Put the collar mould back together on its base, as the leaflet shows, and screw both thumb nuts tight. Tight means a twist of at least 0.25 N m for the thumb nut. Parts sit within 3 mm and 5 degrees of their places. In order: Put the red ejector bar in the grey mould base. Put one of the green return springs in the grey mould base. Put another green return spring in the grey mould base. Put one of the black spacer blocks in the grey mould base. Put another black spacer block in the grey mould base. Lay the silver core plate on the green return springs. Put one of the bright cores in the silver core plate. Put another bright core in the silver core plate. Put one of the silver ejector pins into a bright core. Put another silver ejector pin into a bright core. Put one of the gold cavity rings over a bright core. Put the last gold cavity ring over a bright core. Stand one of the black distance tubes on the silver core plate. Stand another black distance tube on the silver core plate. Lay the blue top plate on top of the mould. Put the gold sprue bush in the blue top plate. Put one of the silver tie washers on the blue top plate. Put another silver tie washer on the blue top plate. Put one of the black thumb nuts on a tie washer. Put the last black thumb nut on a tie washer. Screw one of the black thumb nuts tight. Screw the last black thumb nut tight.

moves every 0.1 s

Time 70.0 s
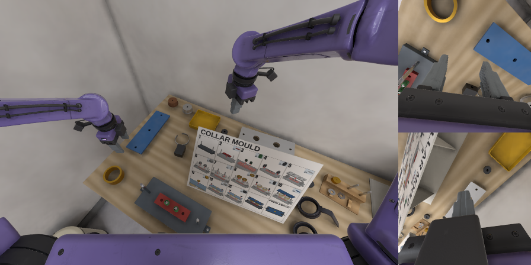C554 R532600352500600500463500593000e562508283 L421633335501600499503501600057e385532273 E500555

B501500491
R498499498 B493500485
B486500470
R501499498 B479500453
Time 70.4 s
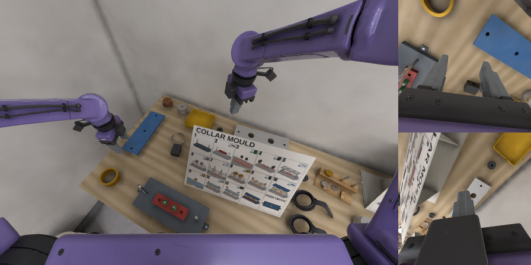C554 R532600352500600500463500593000e562508285 L421633335501600500503500600057e385532274 E500555

L503498499 B474501439
R504500498 L503499500 B469502428
B467502422
R501499498 L501500500 B465502421
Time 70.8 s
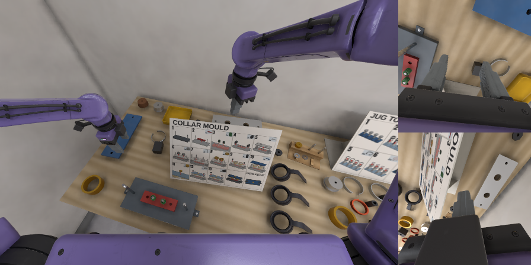C554 R532600352500600500463500593000e560508287 L421633336501600500503500600057e383532274 E500555

B466502421
B467502424
B471502432
L499500500 B476501443
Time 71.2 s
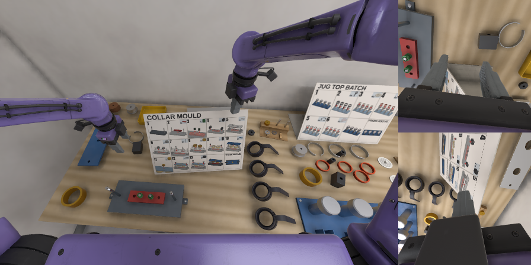C554 R532600352500600500463500593000e561508286 L421633336501600500503500600057e384532275 E500555

B482501457
R498501502 B489501474
R497500502 L498501500
R497501502 L498501500
